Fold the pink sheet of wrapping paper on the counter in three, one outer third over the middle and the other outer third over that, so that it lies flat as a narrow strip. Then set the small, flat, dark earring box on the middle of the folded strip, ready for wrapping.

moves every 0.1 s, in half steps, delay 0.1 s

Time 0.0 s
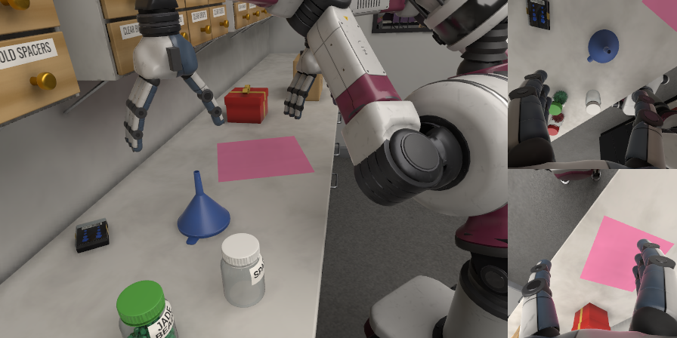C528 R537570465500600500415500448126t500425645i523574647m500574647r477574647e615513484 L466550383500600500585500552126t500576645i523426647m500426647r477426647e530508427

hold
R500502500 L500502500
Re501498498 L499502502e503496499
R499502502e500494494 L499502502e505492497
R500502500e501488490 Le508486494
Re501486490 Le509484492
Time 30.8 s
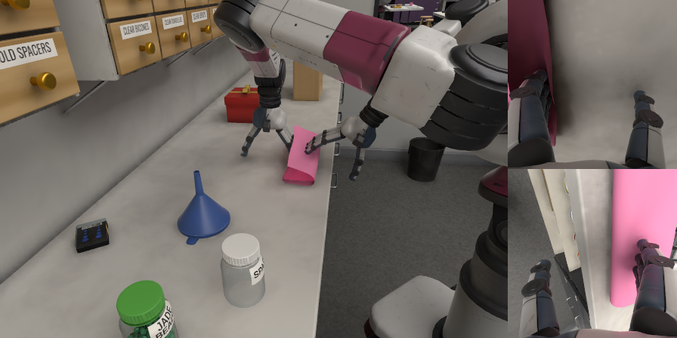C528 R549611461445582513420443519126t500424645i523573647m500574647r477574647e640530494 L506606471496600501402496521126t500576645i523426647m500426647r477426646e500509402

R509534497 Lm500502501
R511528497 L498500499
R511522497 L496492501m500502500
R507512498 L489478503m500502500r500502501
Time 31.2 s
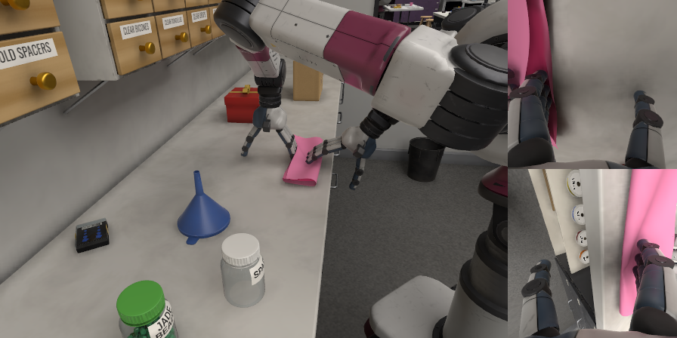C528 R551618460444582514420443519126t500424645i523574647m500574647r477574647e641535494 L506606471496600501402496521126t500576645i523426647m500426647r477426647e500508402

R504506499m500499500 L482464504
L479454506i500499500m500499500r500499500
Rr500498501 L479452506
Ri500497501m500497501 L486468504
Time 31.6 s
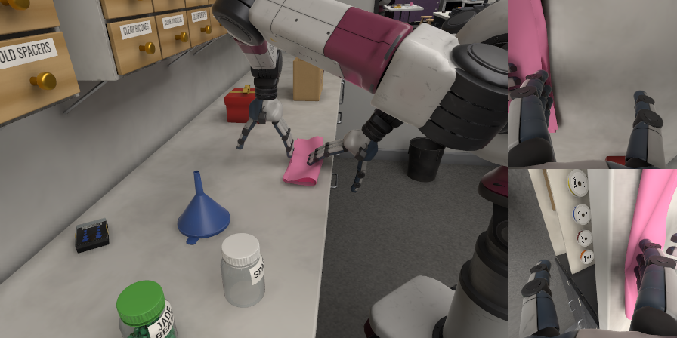C528 R551618460444581514421442519126t500424645i523576646m500576646r477576646e641535494 L502598472495600501402495521126t500576645i523426647m500427647r477427647e500504399

Rr500497501 L496490501m500499500
Ri500496501m500496501
Rr500496501
L501500498
Ri500496502r500496502 L519498468
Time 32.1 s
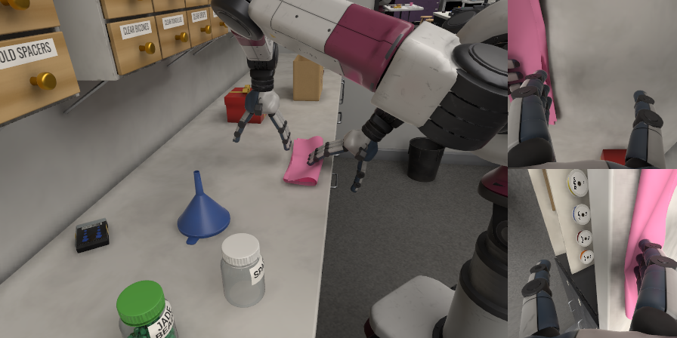C528 R551618460444581514421442519126t500424645i523575646m500575646r477575646e641535494 L501595472495600501402495521126t500576645i523425647m500426647r477426647e500504399

Rm500496502 L544498424e482462448
L562498396500502500500e479458436
L565502393
Ri500495502 L551518418
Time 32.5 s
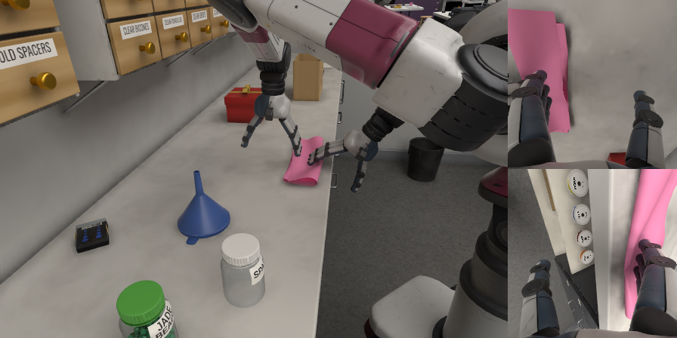C528 R551618460443581514421442519126t500424645i523575646m500575646r477575646e641535495 L511595455494600502403494522126t500576645i523426647m500426647r477426647e496495387

Rr500496502 L534540450
L518552477
L508554490499502497500
Rr500496501 L503538497e496522513
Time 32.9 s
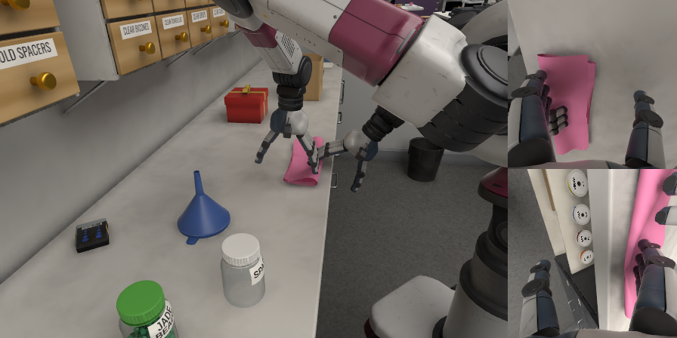C528 R551618460443581514421442519126t500424645i523574647m500574646r477575647e641536495 L517603446494600501403494522126t500576645i523425647m500426647r477426647e496496388

L500514500500500500500e498510506
Rm500496501r500496501 L496482501i500501500r500501500e497492489
Rr500496501 L488450504e497480476
L480440542
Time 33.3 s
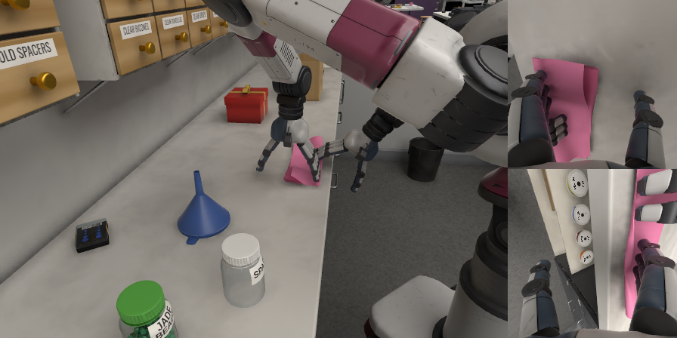C528 R551618460443581514421441519126t500424645i523574647m500574646r477574647e642535495 L517603446495600501403495522126t500576645i523426647m500426647r477426647e495496386

Rm500496502 L476456591
L490474625
L508484633
Ri500496501 L535492623e556540592
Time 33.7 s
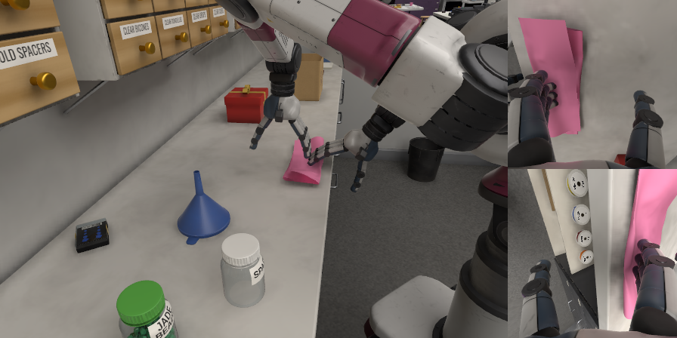C528 R551618460443581514421441519126t500424645i523574647m500574647r477574646e641535495 L514595462495600501403495522126t500576645i523427647m500426647r477426647e500497395

Rm500497501 L561502613e565540589
L564524587e559542575
L547544554
L523556525
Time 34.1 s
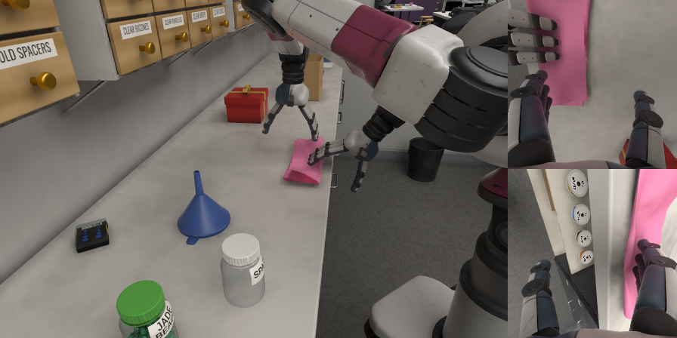C528 R551618460443581514421441519126t500424645i523574646m500574647r477574646e641536495 L524596485495600500403495522126t500576645i523426647m500426647r477426647e512506413

Rr500497501 L510558508
L504540501
Rr500498502
R509488499 L496486501
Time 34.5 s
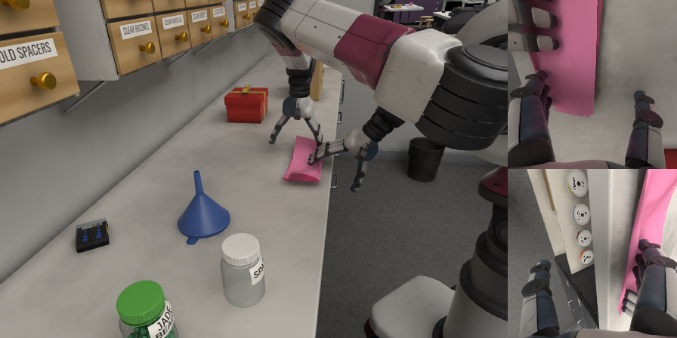C528 R551618460443581514421441519126t500424645i523574646m500574647r477573646e642535495 L527606489495600501403495522126t500576645i523426647m500426647r477426647e516513418

R524466497i500497502 L489452503
R553464499i500499501m500499500r500499500 L477442488
R587484497i500502499m500502499r500501499e577492517 L466458463
R602506509i500503499 L466482442
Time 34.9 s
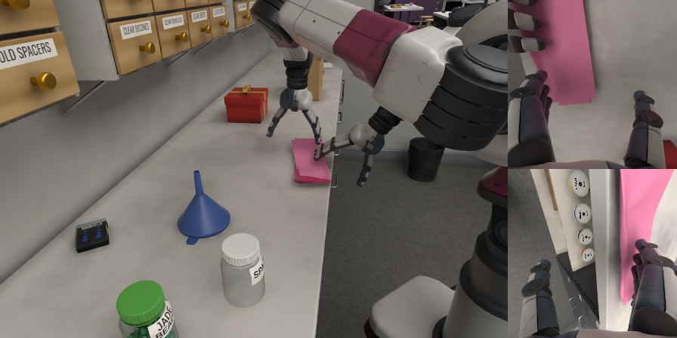C528 R560613460444582514421442519126t500424645i523571648m500571648r477572648e651531497 L524597486495600502403495522126t500576645i523426647m500426647r477426647e512506413

R602518521r500502499 L475498429e455470445
R582530544 L492512423e461478451
R554542573m500501500 L511526428
R535550592 L516538453
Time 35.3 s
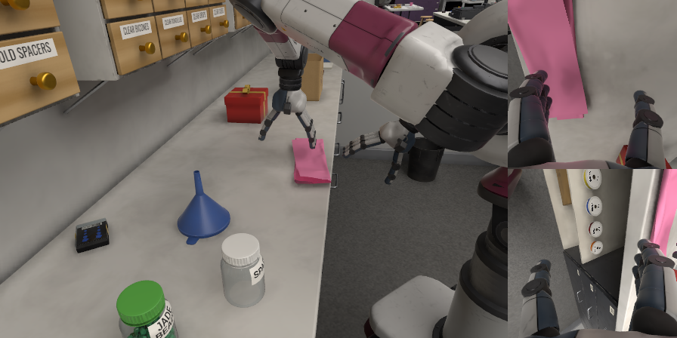C528 R579617467444582514421442519126t500424645i523574647m500573647r477573647e672533498 L520598471495600502403494522126t500576645i523426647m500426647r477426647e504500403

R528550598 L513542481
R528550598 L508536496
R527550597 L503524499
R520534568 L500514500
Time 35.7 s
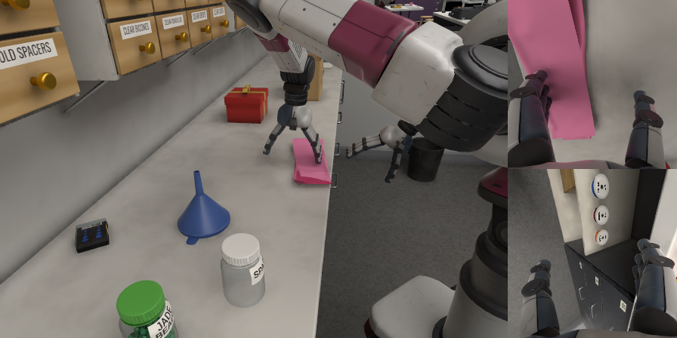C528 R585628488444582513420443519126t500424645i523574647m500574647r477573647e680534498 L523606467495600501403494522126t500576645i523426647m500426647r477426647e505502404

R509514528
L480504504500492500500
L454504510499484502500m500501500
L438504515499478502500
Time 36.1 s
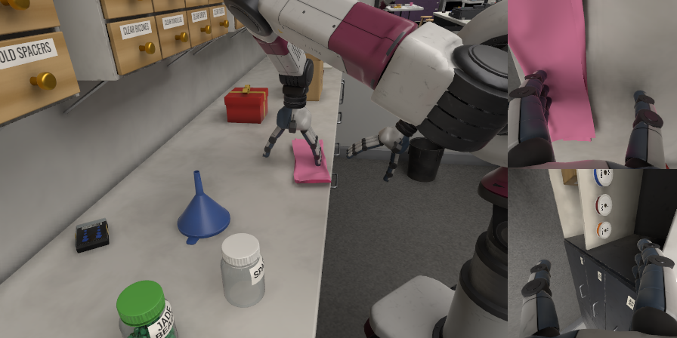C528 R587631494444582514420443519126t500424645i523574647m500574647r477573647e681534497 L520606468496600501402495519126t500576645i523425646m500425646r477426646e503504404

L434504516499476502500
R500500500 L432502515501476503500e486524497
L434502516501478503500m500502501
L434502516501476503500m500502501
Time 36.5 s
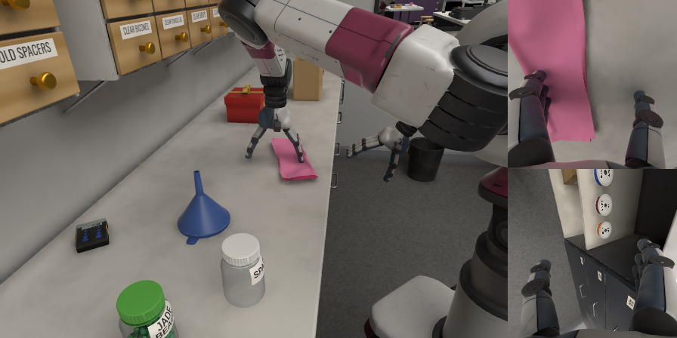C528 R587631494444582514420443519126t500424645i523574647m500574647r477573647e681534497 L506606471496600500400496502126t500576645i523425646m500425646r477425646e501509403

L435502516499476502500m500503501
L452502511499484502500r500502501
L479502506
L495492503i500502501
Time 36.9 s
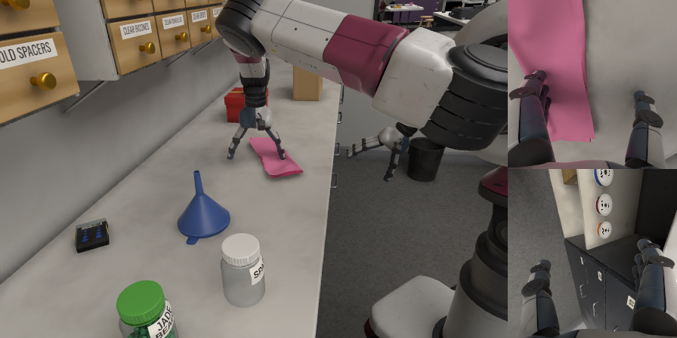C528 R587631494444582514420443519126t500424645i523574647m500574647r477573647e681534497 L495606473496600499401496488126t500576645i523425646m500426646r477425646e500512403

L499480502
L500456500i500501500m500501500
L500432500i500499500m500499500r500499500
L502442501
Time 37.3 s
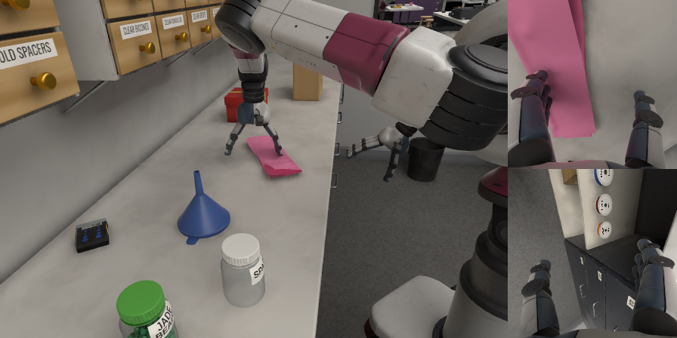C528 R587631494444582514420443519126t500424645i523574647m500574647r477573647e681534497 L495600474495600499401495488126t500576645i523427647m500428647r477427647e500506401

L502474501
L500498500
hold
hold
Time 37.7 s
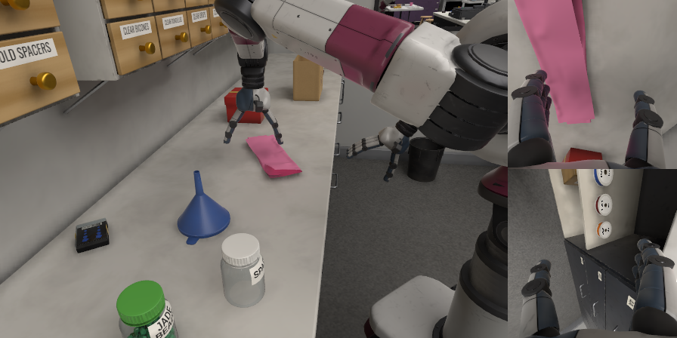C528 R587631494444582514420443519126t500424645i523574647m500574647r477573647e681534497 L495594474495600499401495488126t500576645i523426647m500426647r477425647e501505401

Lr500498499
Lr500489495
Lr500482490
Lr500483491
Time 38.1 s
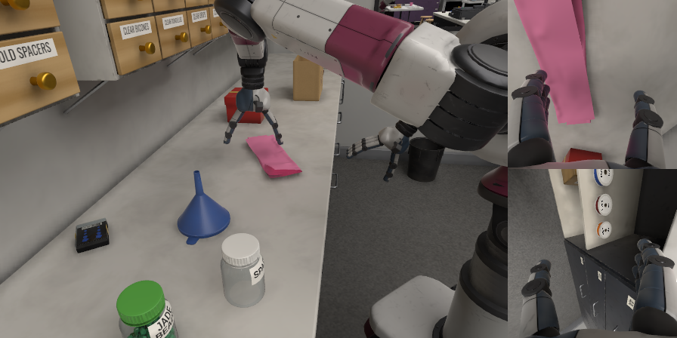C528 R587631494444582514420443519126t500424645i523574647m500574647r477573647e681534497 L495594474495600499401495488126t500576645i523426647m500426647r477417643e501505401

Lr500481487
Lr500488491
Lr500492493
Lr500496496
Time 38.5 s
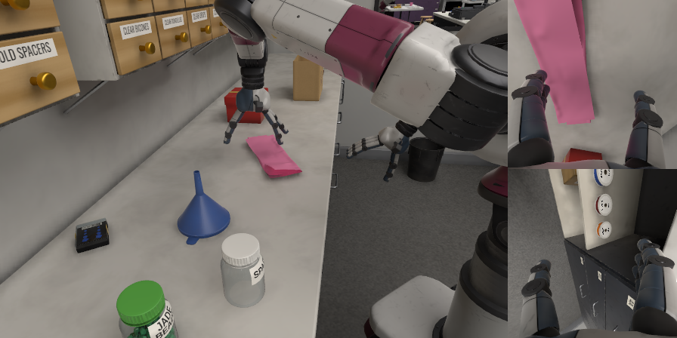C528 R587631494444582514420443519126t500424645i523574647m500574647r477573647e681534497 L495594474495600499401495488126t500576645i523426647m500426647r477400631e501505401

Lt500498500i500502500m500501500
L475498492488516504500t500490500i500511500m500510500
L444496479473540510500t500491502i500504501m500504501r500499500
L427498473464556513500t500501499i500499499m500499499
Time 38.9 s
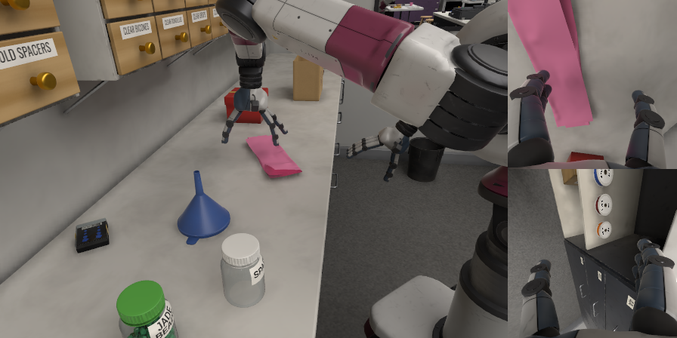C528 R587631494444582514420443519126t500424645i523574647m500574647r477573647e681534497 L489594471491599491400491503118t500569646i523433648m500433647r477398629e502506403

L421498472461560516500t500498499i500502499m500503499e513530525
L420496469461560516500i500502499m500503499
L421496465461558516500i500503499
L418496460461560516500t500496500i500504500m500503500
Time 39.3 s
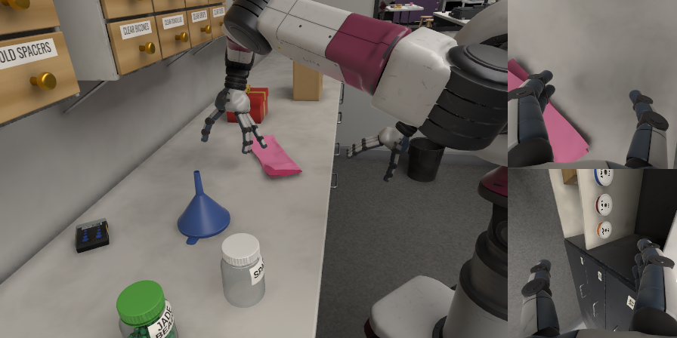C528 R587631494444582514420443519126t500424645i523574647m500574647r477573647e681534497 L472593464472592472413489548115t500567645i523434647m500434647r477398629e504512408

L413498450461560516500t500491503i500508502m500508502r500501501
L408500434463556517500t500501500i500501500m500501500r500500499
L406500416467552516500t500495501i500505501m500505501r500501500e465478453
L413500401473540512500t500482502i500514502m500514502r500503503
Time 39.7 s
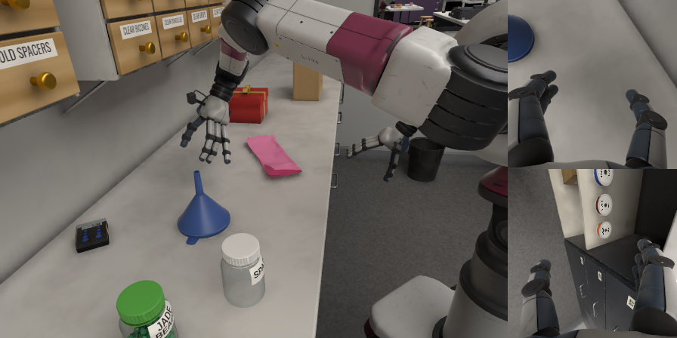C528 R587631494444582514420443519126t500424645i523574647m500574647r477573647e681534497 L452593450449578465442498581108t500564646i523438647m500438647r477399630e500509403

L422502392481526506500t500500499i500498499m500499499r500499499
Re500502500 L431502384490516505500i500496499e458470417
L437502380494510504500i500492498r500499499e459474408
L439504380495506503500e465480408
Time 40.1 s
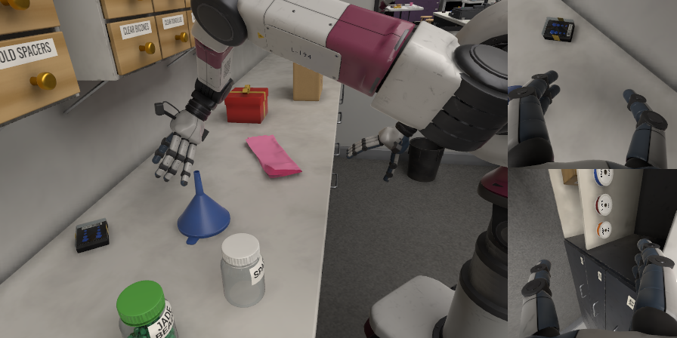C528 R587631494444582514420443519126t500424645i523574647m500574647r477573647e681534497 L437593426440573466454504589105t500562646i523439647m500439647r477401632e491503385

L439504380496506501500r500498498e471484410
L441504381496506501500r500496496e474490407
L440504383495506503500e476500408
L446520404495504503500r500496496e480514432
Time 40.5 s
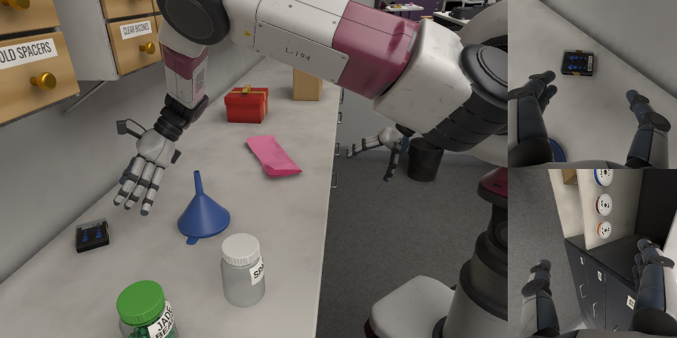C528 R587631494444582514420443519126t500424645i523574647m500574647r477573647e681534497 L423594400438571467459507591108t500563645i523438647m500438646r477401632e485501365

L453536438
L470534471
L489514490
hold
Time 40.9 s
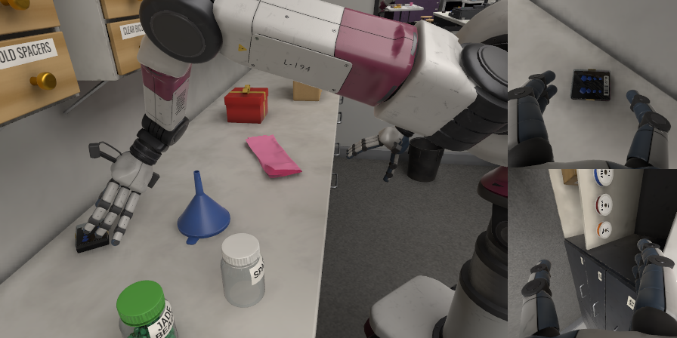C528 R587631494444582514420443519126t500424645i523574647m500574647r477573647e681534497 L417600391438571466459508591108t500564645i523437647m500438646r477401632e483505361

L500498500
Lt500498500i500501500m500502500r500497497
L494510498t500495500i500504500m500505500
R500500500 L487524489500502500500m500505500
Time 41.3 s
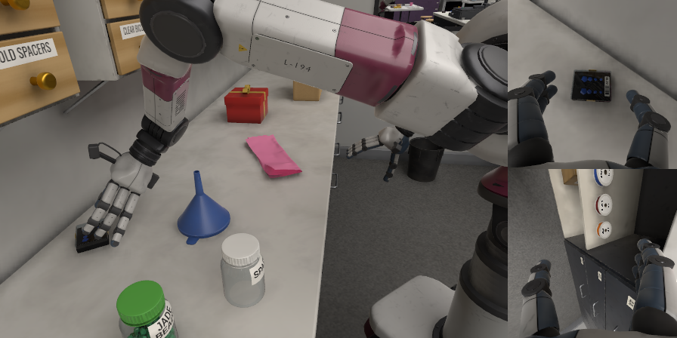C528 R587631494444582514420443519126t500424645i523574647m500574647r477573647e681534497 L417600391438570466459508591107t500563645i523438647m500438646r477401632e483505361

L482532485i500504500m500506500
L480534485t500498500i500504500r500496496
L486522491t500498500i500504500
Lt500498500
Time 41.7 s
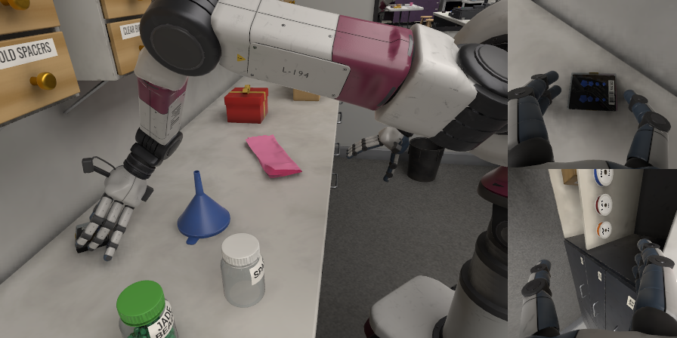C528 R587631494444582514420443519126t500424645i523574647m500574647r477573647e681534497 L413606388437570467460508591096t500559645i523443647m500445646r477402633e482509362

L501504498t500499500i500501500m500502500
Lt500491501i500508501m500509501r500497498
Lt500480501i500516501m500517501r500501500
Lt500470499i500523499m500524499r500503503
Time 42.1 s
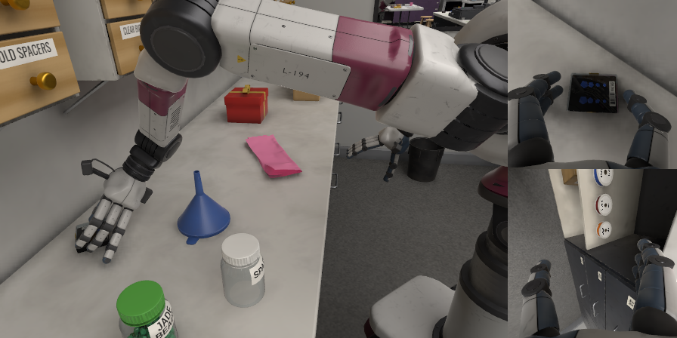C528 R587631494444582514420443519126t500424645i523574647m500574647r477573647e681534497 L413606388437570467460507591085t500555645i523450647m500452647r477401633e482509362

Lt500462494i500528496m500528496r500506505
Lt500466493i500524496m500526495r500506505
Lt500467492i500519496m500532493r500507505
Lt500469492i500512497m500538492
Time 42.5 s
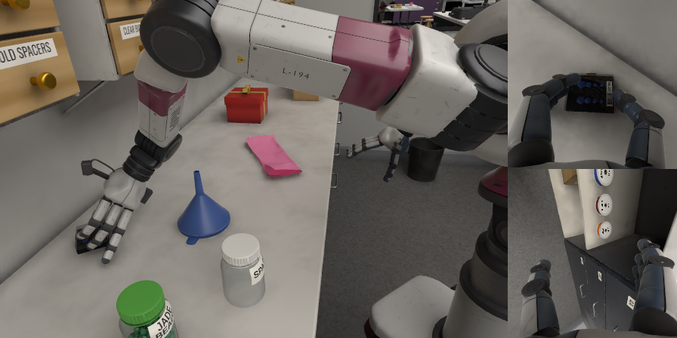C528 R587631494444582514420443519126t500424645i523574647m500574647r477573647e681534497 L413606388437570467460507591067t500540645i523479644m500454647r477408638e482509361

Lt500468491i500510497
Lt500475494i500502500m500535494r500504502
Lt500482497i500494502m500530496r500505503
Lt500490499i500490503m500523498
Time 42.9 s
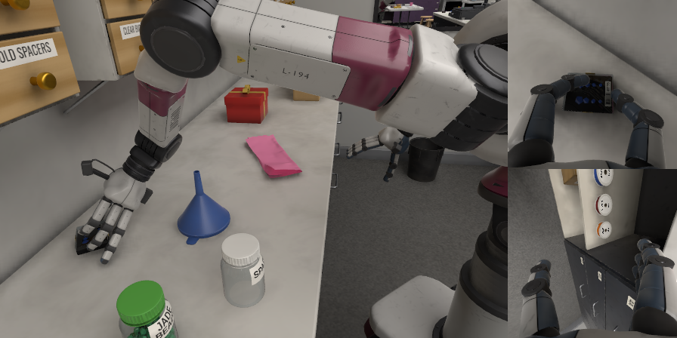C528 R587631494444582514420443519126t500424645i523574647m500574647r477573647e681534497 L413606388437570467460508591067t500538645i523485642m500453647r477413641e482509362

L503494503t500495500i500497501m500511500r500500501e498502493
L509486505t500499500i500505498m500501500r500497498e501492490
L513478506t500501500i500505498m500498500r500497498
L515476507t500502500i500502499m500497500
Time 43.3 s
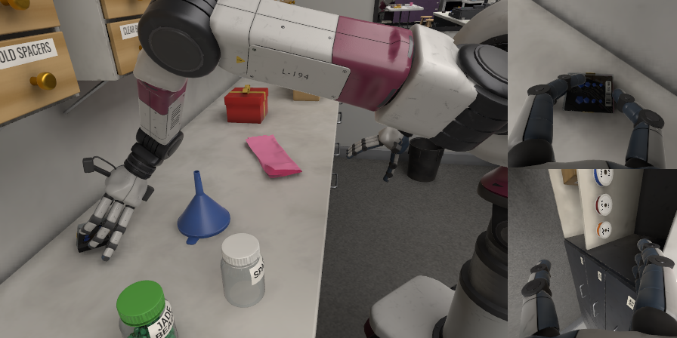C528 R587631494444582514420443519126t500424645i523574647m500574647r477573647e681534497 L414604389437570467460508591071t500541645i523484642m500451647r477412641e482508360

L514478509t500503500i500498500m500497500
L512478508t500509500i500483503m500491500r500494496
L509484505t500517499i500465504m500483499r500490493
Lt500519500i500463504m500482500r500489492
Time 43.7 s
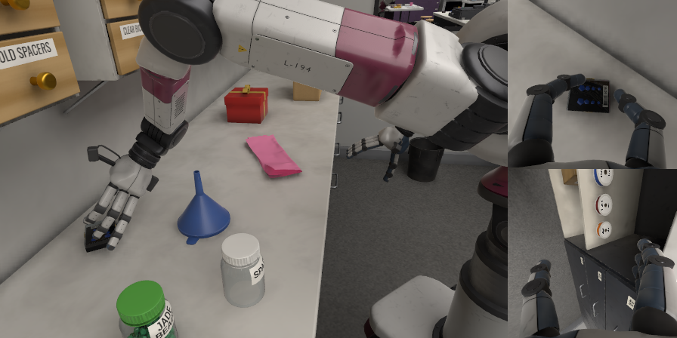C528 R587631494444582514420443519126t500424645i523574647m500574647r477573647e681534497 L417599390437570467460508591087t500548645i523471645m500442647r477407637e483504360

Li500470501m500489499r500491493
L500500500m500498500
Lm500504500r500497497
Li500496500m500505500r500498498
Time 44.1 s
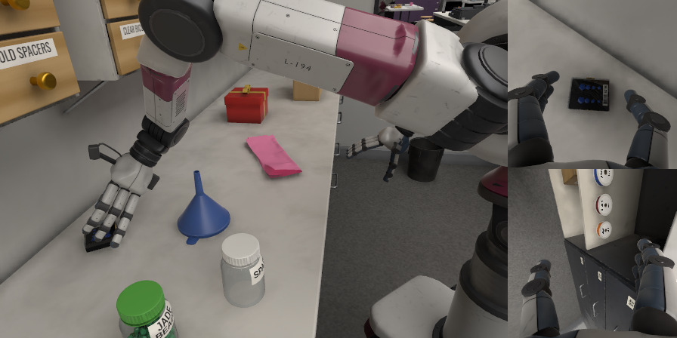C528 R587631494444582514420443519126t500424645i523574647m500574647r477573647e681534497 L417599390437570467460508591110t500561645i523442647m500433647r477399631e483504360

L500502500t500499500i500500501m500508500
L511508499500506500500i500501500r500497497
L520514498500510500500
L512518496e496508492
